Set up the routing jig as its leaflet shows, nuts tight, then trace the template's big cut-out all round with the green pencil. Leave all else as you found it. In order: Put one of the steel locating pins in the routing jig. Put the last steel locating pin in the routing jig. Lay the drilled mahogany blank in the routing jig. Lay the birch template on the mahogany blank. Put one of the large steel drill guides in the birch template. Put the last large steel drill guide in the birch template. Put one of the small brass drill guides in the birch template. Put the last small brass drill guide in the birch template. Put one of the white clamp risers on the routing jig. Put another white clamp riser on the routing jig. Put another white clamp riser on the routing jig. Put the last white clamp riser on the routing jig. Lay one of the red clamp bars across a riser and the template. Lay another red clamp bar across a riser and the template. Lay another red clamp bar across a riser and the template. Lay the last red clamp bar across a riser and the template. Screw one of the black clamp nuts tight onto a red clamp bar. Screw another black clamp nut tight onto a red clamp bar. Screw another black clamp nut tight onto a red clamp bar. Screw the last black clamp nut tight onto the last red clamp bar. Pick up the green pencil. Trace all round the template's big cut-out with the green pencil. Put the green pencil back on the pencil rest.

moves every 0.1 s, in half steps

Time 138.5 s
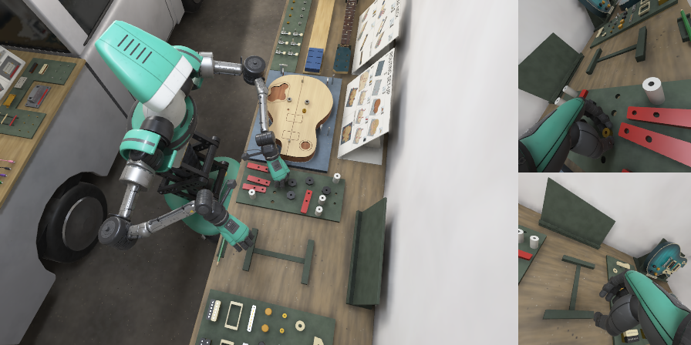C564 R467772322500600501578501438028t515525624i521568625m504569625r488569622l473571609e368750321 L497819392500600500455500589013t515468625i524441626m506440626r490460566l478461560e478764498

Li500507500
Lt500496499i499503499m500502499
Lt501491498i499504498m500505498r500500499l501499498
Lt501487497i498505497m500506498r500500497
Ll501500497
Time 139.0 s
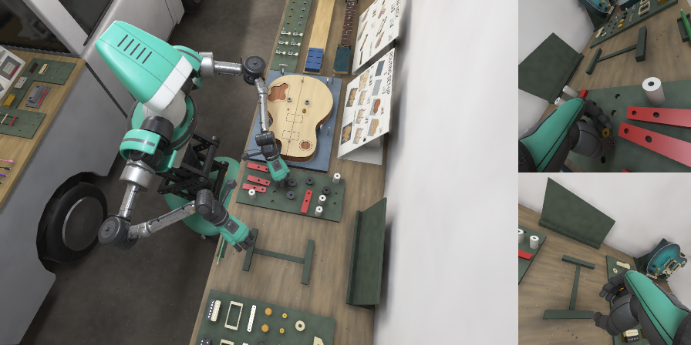C564 R467772322500600501578501438028t515525624i521568625m504569625r488569622l473571609e368750321 L497820392500600500455500589010t515467624i524444626m507441626r490460564l479461558e478764498

Lm499506498r500500497l501500497
L502498501r500500497
L500486500r500500497l501500498
L499466502m500506497r500500497l500500498
L501438502e505468506
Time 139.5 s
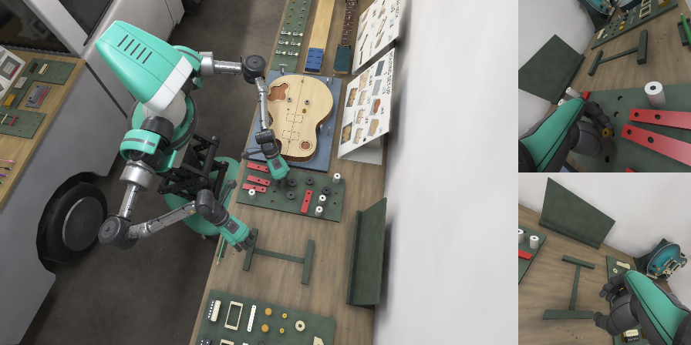C564 R467772322500600501579501438028t515525624i521568625m504569625r488569622l473571609e368750321 L497815393500600501455499589009t515467625i524444625m506441625r490460560l479461554e478763499

L501418504t500490497r500499497l500500498e505456506
L502404515e504454516
L506406531r500499498l500499498e502458528
L511434562
L514464587500498500500
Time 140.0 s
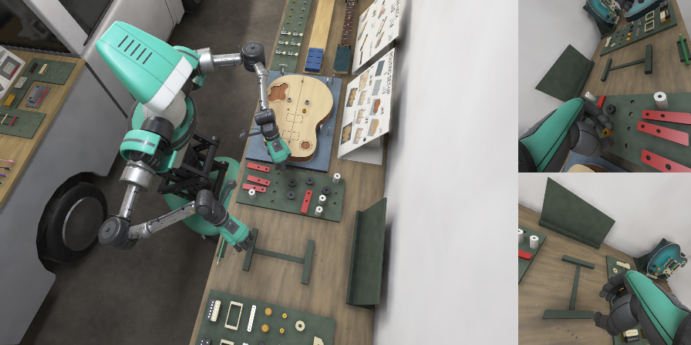C564 R467772322500600501579501438028t515525624i521568625m504569625r488569622l473571609e368751321 L499793402501600500455500589009t515467625i524444625m506441625r490459557l479460552e479753506

L519486601500496500500r500499499l500499499
L520500604
L521502602501498502500e472500590
L521502602501496502500r499499499l500499499
L520502604
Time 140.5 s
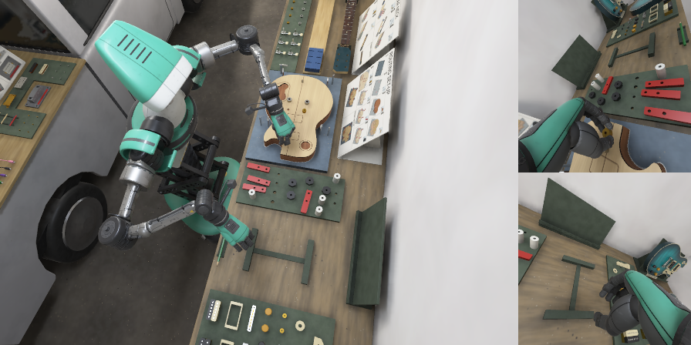C564 R467772322500600501579501438028t515525624i521568625m504569625r488569622l473571609e368750321 L504793430500600500452500588009t515467625i524444625m506441625r490458556l478458551e472753531

L518506603502498501500
L520504604502496501500
L522502606
L522500606500498500500e443496567
L520502604500498500500e444492559
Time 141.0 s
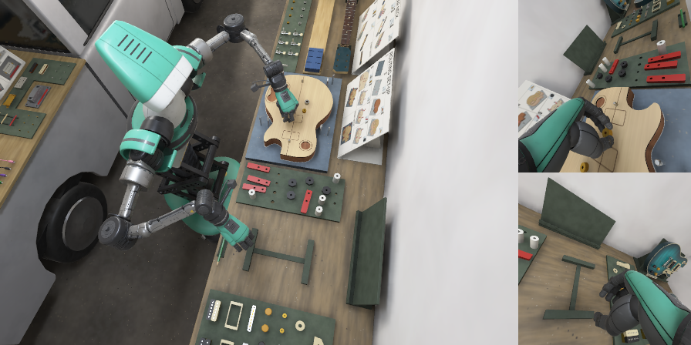C564 R467772322500600501578501438028t515525624i521568625m504569625r488569622l473571609e368750321 L509793459501600500450500586009t515467625i524444625m506441625r490458556l478458551e458754552

L519504599503496503500
L519506593507496504500t500489497i499504499r500499500
L516514567514498508500
L512524539521500514500
L509526513525500515500
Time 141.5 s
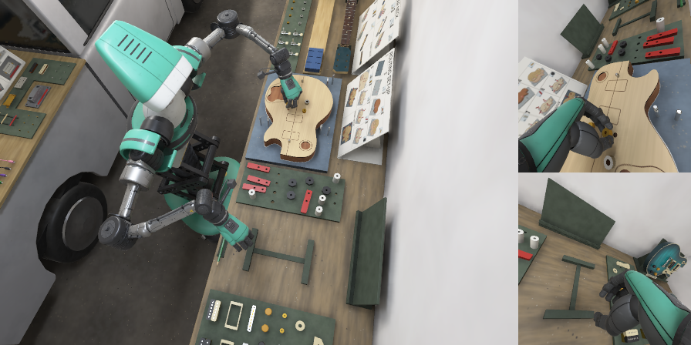C564 R467772322500600501578501438028t515525624i521568625m504569625r488569622l473571609e368750321 L513797478494599509449489585009t515467624i524444626m506441625r490457556l478458551e451754558

L507524498525500514500
L504524495518500509500
L499522498509500505500
L498512499
hold
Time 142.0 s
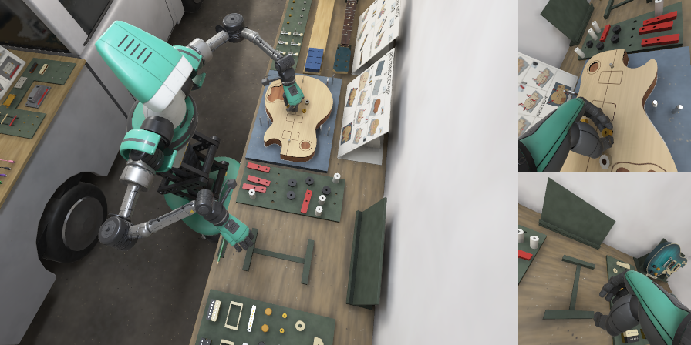C564 R467772322500600501579501438028t515525624i521568625m504569625r488569622l473571609e368750321 L513802478487597522450474582009t515467624i524444626m506441625r490457556l478458551e457755553

L500500500
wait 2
L499502498
L499506498
L499508498
L500508500
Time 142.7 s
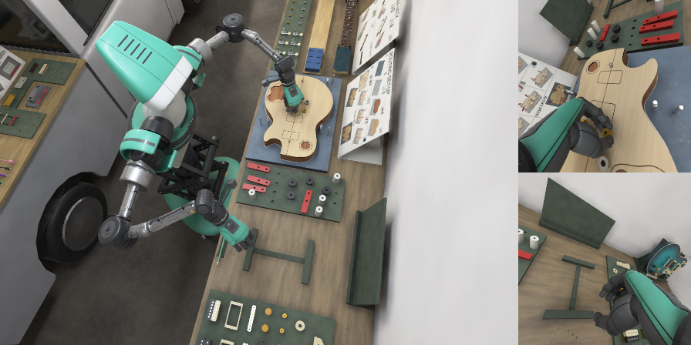C564 R467772322500600501578501438028t515525624i521568625m504569625r488569622l473571609e368750321 L513804477487597522450474582009t515467624i524444626m506441625r490457556l478458551e457755553

L501506498
L503504497
L504504495
L503502497498500499500
L500500500490500493500i500502499m500507497
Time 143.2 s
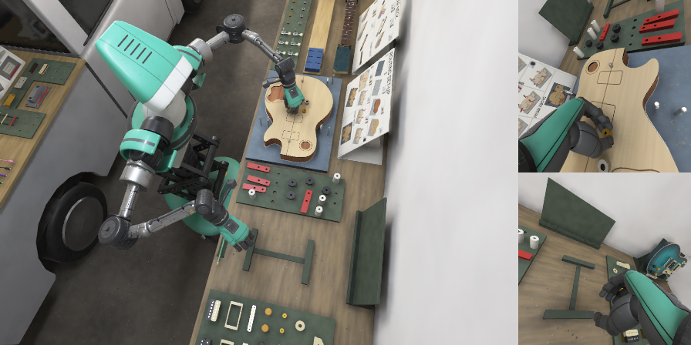C564 R467772322500600501579501438028t515525624i521568625m504569625r488569622l473571609e368750321 L514805476487597522450474583009t514467625i524445625m506441625r490457556l478458550e458755552

L498500506479500486500
L495500509473500484500t502490497i499504499m500505499
L493500509475500486500
L496502505482500491500t501490497i499505498
L497502503490500493500m500507497
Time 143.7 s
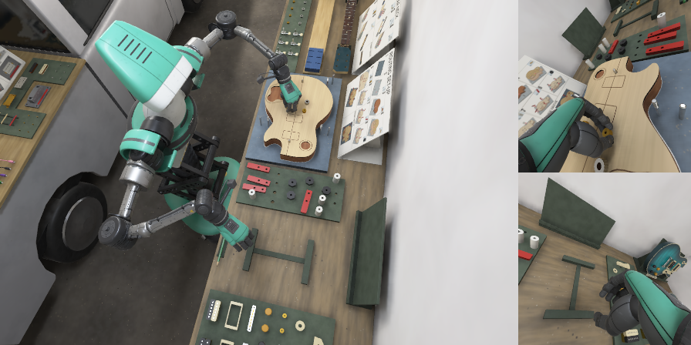C564 R467772322500600501578501438028t515525624i521568625m504569625r488569622l473571609e368750321 L513805477498600504448496585008t515466624i524445626m506441626r490457556l478458550e448756561

L497502503
hold
hold
Lt500491498i499503499m499505498
Lt500497499i500501499m500502499
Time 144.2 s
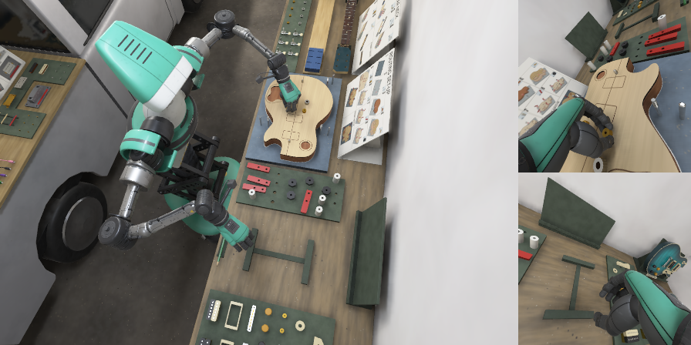C564 R467772322500600501578501438028t515525624i521568625m504569625r488569622l473571609e368750321 L513805478500600501448500585009t515467625i524445625m507441626r490457556l478458550e446756562

Lt500501500i500499500m500499500
Lt500501500i500499500
Lt500502500i500498500m500498500
Lt500502500i500497500m500498500
Lt500506500i500492500m500494500r500501501l500501501
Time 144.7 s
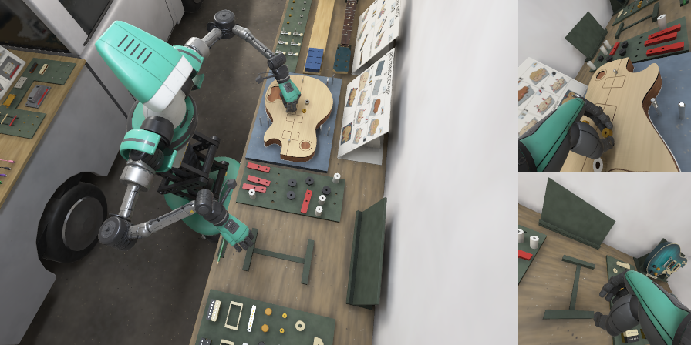C564 R467772322500600501578501438028t515525624i521568625m504569625r488569622l473571609e368750321 L513805478500600501448500585013t515469625i525443625m506439626r490457556l478458550e446756562

Lt500511499i499487500m500489499r500500503l501503503
Lt500511499i499490500m500491499r500502506l500501504
Lt500508499m500496500r500501504l501502504
Lt500499500r500502506l500501505
Lr500501505
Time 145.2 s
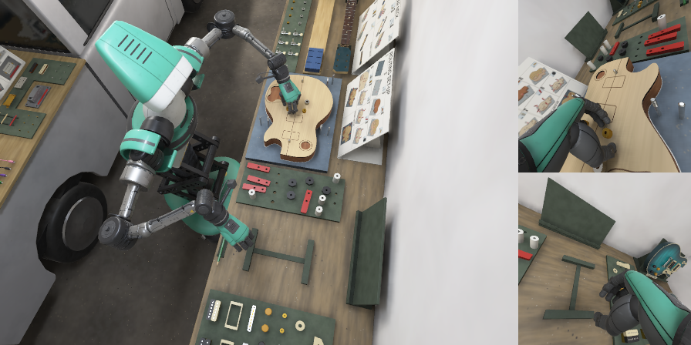C564 R467772322500600501578501438028t515525624i521568625m504569625r488569622l473571609e368750321 L513805478500600501448500585035t515480624i524431625m506430625r490459562l479461556e446756562

L500494500t500496501m500501500r500501503l500500503
L503470497r500500502l501500502
L505440491
L510426474t500499500
L520426452500502500500e545484465
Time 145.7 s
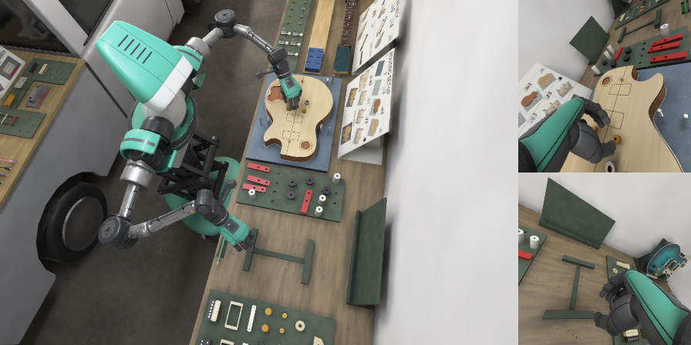C564 R467772322500600501578501438028t515525624i521568625m504569625r488569622l473571609e368750321 L514794475500600501448500585030t515476625i524431625m506430625r490460566l479461559e449755560

L531446430e561484449
L539470415500504500500e569488433
L541488408
L542496406500504500500
L539502407
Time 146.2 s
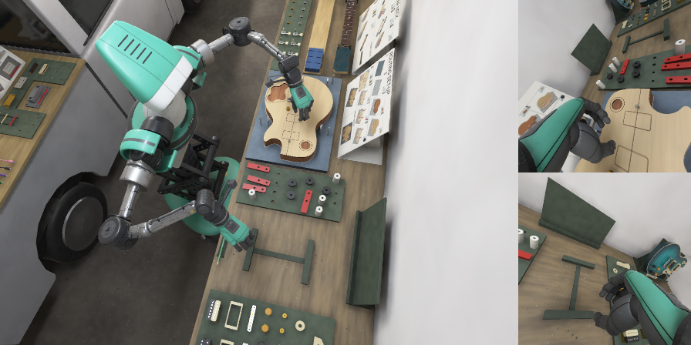C564 R467772322500600501578501438028t515525624i521568625m504569625r488569622l473571609e368750321 L523786455500600501450499587030t515476625i524431625m506430625r490460566l479461559e467752541

L539502409499502498500
L541500408499504498500
L544498406e536490402
L544498406499502498500e529488398
L541498410499504498500e519492399
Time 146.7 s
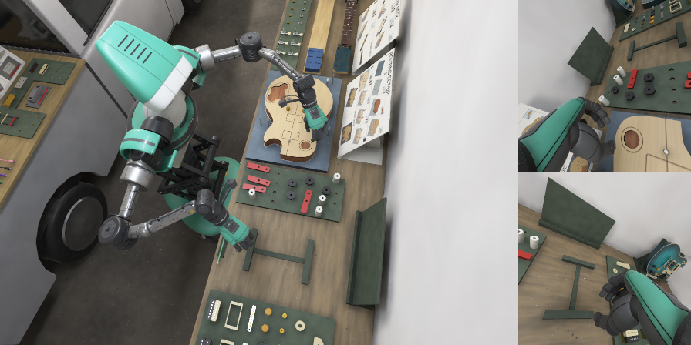C564 R467772322500600501578501438028t515525624i521568625m504569625r488569622l473571609e368750321 L535786430499600501453499588030t515476625i524431625m506430625r490460566l479461559e477751515

L533500422
L525500441
L513500468499500498500
hold
L501500502
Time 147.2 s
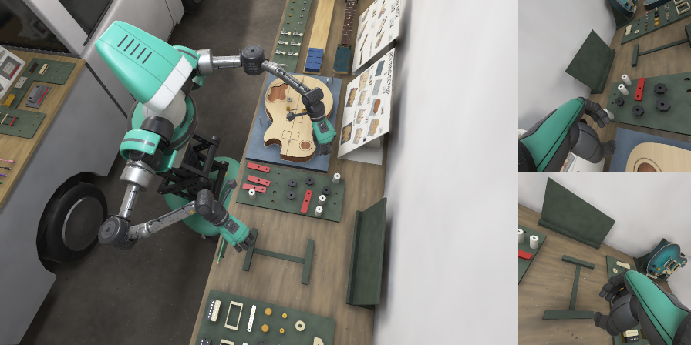C564 R467772322500600501579501438028t515525624i521568625m504569625r488569622l473571609e368750321 L541787414500600501455499589030t515476625i524431625m506430625r490460566l479461559e479750499

hold
hold
B505495500
B514487500
R504504495500500500500 B522480499
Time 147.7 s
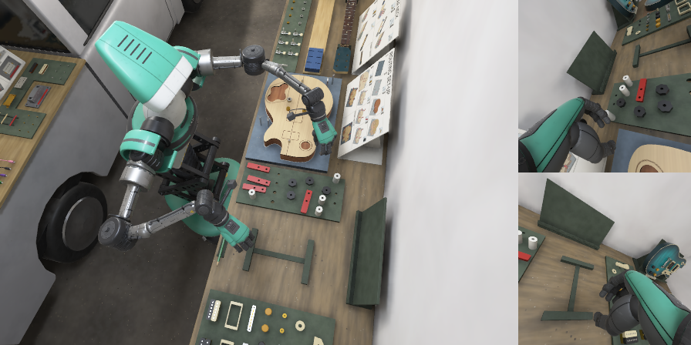C564 R467771322500600500578500438028t515525624i521568625m504569625r488569622l473571609e370750317 L542786413500600500455500589030t515476625i524431625m506430625r490460566l479461559e481750497

B527475499
B528473499
B525476500
B519482500
B511490500
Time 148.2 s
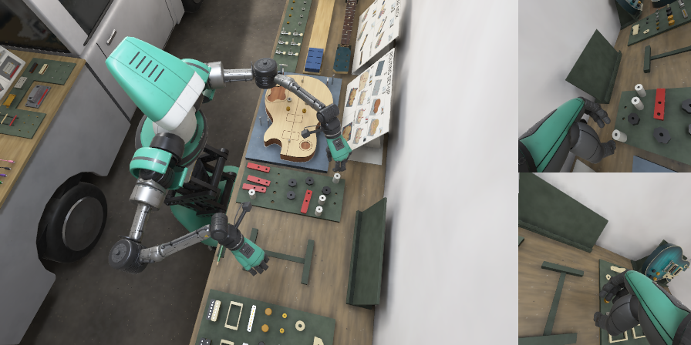C564 R479773304500600501578501438028t515525624i521568625m504569625r488569622l473571609e380750302 L553787395500600501455499589030t515476625i524431625m506430625r490460566l479461559e491750481

hold
R496494507
hold
hold
hold
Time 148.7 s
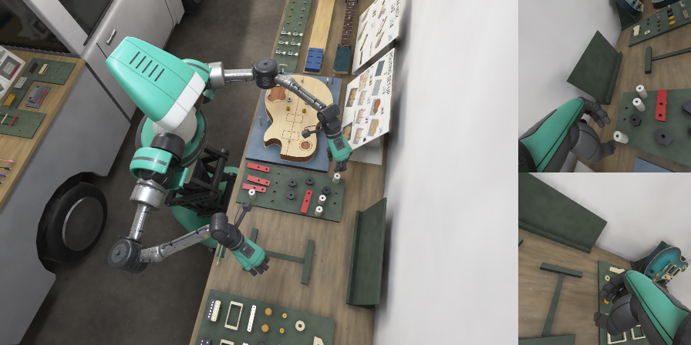C564 R479771303500600500578500438028t515525624i521568625m504569625r488569622l473571609e381750301 L554786395500600500455500589030t515476625i524431625m506430625r490460566l479461559e492750480

hold
hold
L501502502t500501500i500499500
L513522498t500505500i500495500m500495500
L525544493
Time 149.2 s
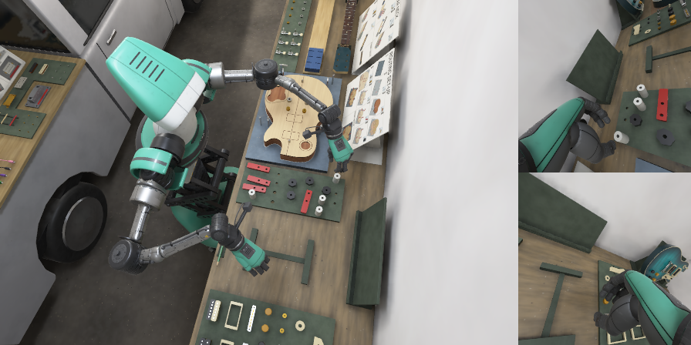C564 R479772303500600500578500438028t515525624i521568625m504569625r488569622l473571609e381750301 L555788394500600500455500589032t515477625i524430625m506430625r490460566l479461559e492751479

L525556493
L520556495
L511554499
L504546501
L500528500
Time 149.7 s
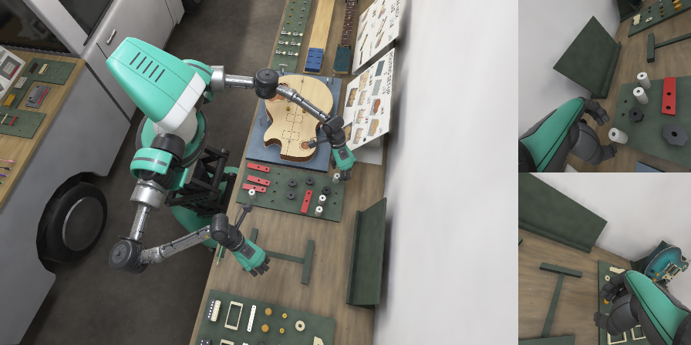C564 R479772303500600500578500438028t515525624i521568625m504569625r488569622l473571609e381750301 L560802393500600500455499589040t515481625i524426625m507425625r490460566l479461559e491758474

hold
L500500500
hold
L500502500
L500516500
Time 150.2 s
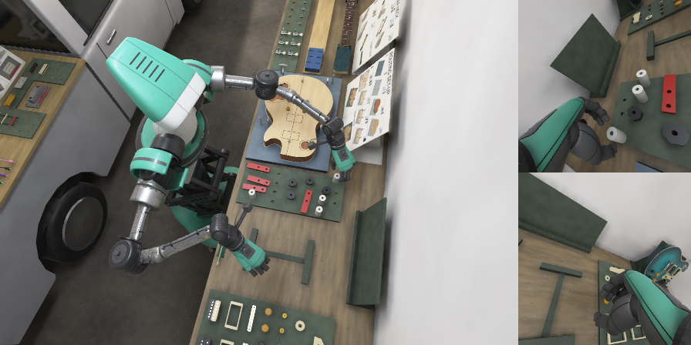C564 R479772303500600500578500438028t515525624i521568625m504569625r488569622l473571609e380750301 L560805393500600500455500589040t515481625i524426625m507425625r490460566l479461559e491759474

L501530498
L502534499
L500530500
L500516500
hold
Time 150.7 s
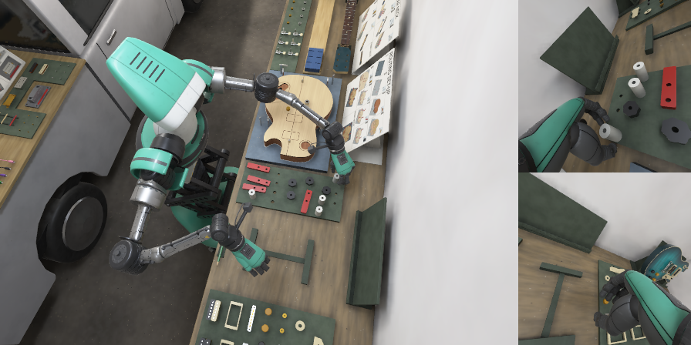C564 R479772303500600500578500438028t515525624i521568625m504569625r488569622l473571609e380750301 L560812393500600500455500589040t515481625i524426625m507425625r490460566l479461559e491762473

hold
Lt500495500i500502500m500503500
Lt500493500i500504500m500505500
L499500502i500504500m500505500
Lt500495500i500504500m500505500
Lt500495500i500504500m500505500
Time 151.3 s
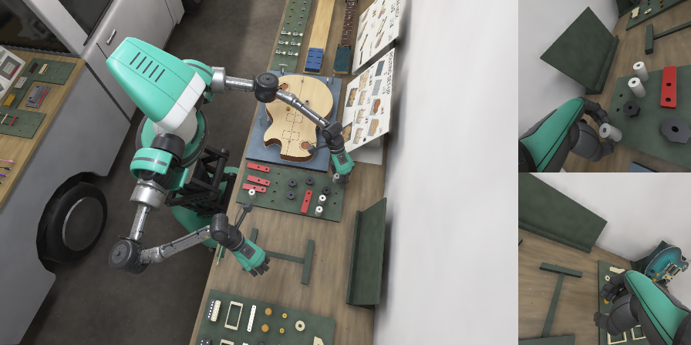C564 R479772303500600500578500438028t515525624i521568625m504569625r488569622l473571609e380750301 L560812393500600500455500589027t515473625i524431625m506432625r490460566l479461559e491762473

L500500500i500504500m500505500
Lt500495500i500504500m500505500
Lt500496500i500504500m500505500
Lt500500499i500504500m500501500
Lt500495498i500501499m500503498
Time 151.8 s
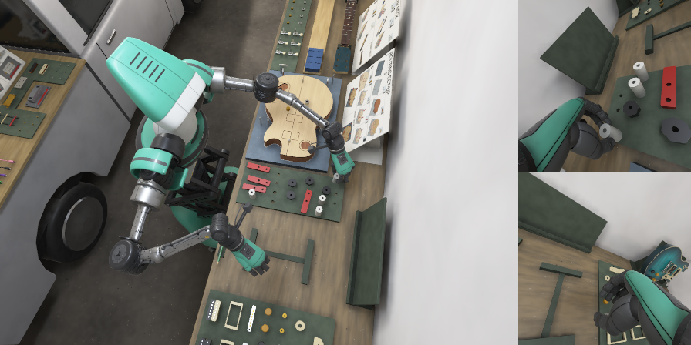C564 R479772303500600500578500438028t515525624i521568625m504569625r488569622l473571609e380750301 L560812393500600500455500589020t515471625i524435626m507436626r490460566l479461559e491762473

Lt501488497i499503499m500505498r500500497l500499498
Lt502483495i499505498m499506497l501500497
Lr500500497
Lt501486496i499507498m499507497r500500497l501499498
Lt501487496r500500497l500500498
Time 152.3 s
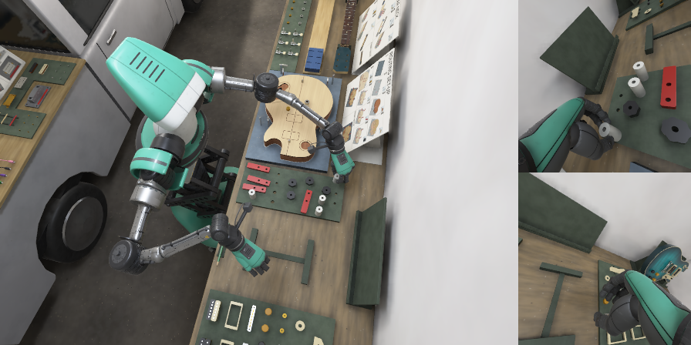C564 R479772303500600500578500438028t515525624i521568625m504569625r488569622l473571609e380750301 L560812393500600500455500589018t515468624i524434625m506436625r490460562l479461556e491763473

Ll500500498
Lr500500497l500500498
hold
Lr500499497l500499498
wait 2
L500484500t500487496r500499498l500499499
L500464500e503478505
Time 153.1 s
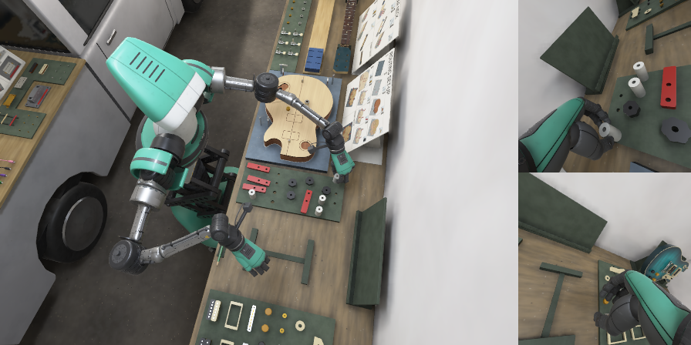C564 R479772303500600500578500438028t515525624i521568625m504569625r488569622l473571609e380750301 L560811393500600500455500589018t515468624i524434625m506436625r490459557l478460552e491762473

L500438500e503466503
L499420502e503462503
L497408518r500499499l500499499e503460520
L495414540e503466540
L496438572e501478569
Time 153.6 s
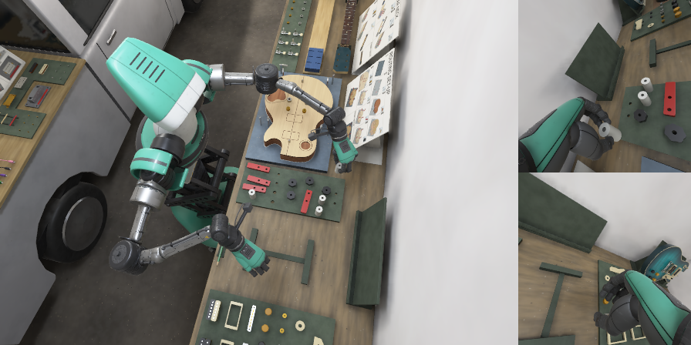C564 R479772302500600501578500438028t515525624i521568625m504569625r488569622l473571609e381750301 L560791397500600500455500589018t515468624i524434625m506436625r490457556l478458551e492752478

L496472594e497494589
L497490603
L495498605
L495498605
L495498605
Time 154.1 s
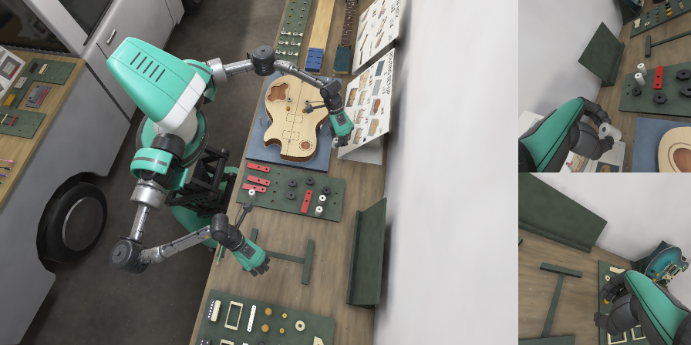C564 R480772303500600501578500438028t515525624i521568625m504569625r488569622l473571609e381750301 L559786424501600500455500589018t515468624i524434625m506436625r490457556l478458550e489753502

L494498607e472502575
L494500602e470500568
L495508584e472506554
L495520561e479510538
L499528533e488510519
